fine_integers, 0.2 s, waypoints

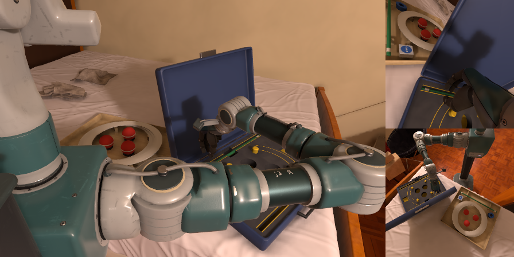R 460 -311 131, -3 -2 -100, 94 35 -4, 15, tips 15 32 124, 24 62 125, 6 62 125, -10 40 64, -22 39 58. Base. Camera -210 -178 648, 84 -9 -53, -9 -100 4
45991,-31067,13143,-17867,-25663,542,1526,1477,3175,12400,2404,6210,12535,642,6192,12506,-1002,4045,6394,-2167,3937,5820,0,0,0

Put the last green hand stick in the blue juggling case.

42993,-26312,15004,-18934,-23947,1687,1501,1488,3157,12403,2402,6216,12534,638,6146,12494,-1002,4045,6594,-2138,3933,5849,-4,13,-1
